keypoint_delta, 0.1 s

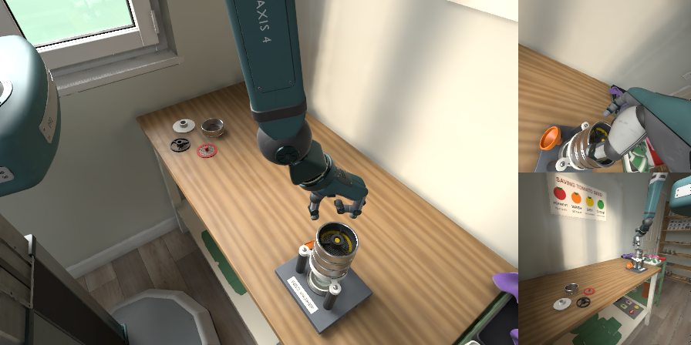R 148 479 349, 0 100 0, 100 0 5, 39, tips 15 9 124, 15 84 126, 7 44 74. Camera 718, 0 72 69, 100 0 0

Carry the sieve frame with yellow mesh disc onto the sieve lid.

R504502472504500504495500498t500499500i500500500m500500500
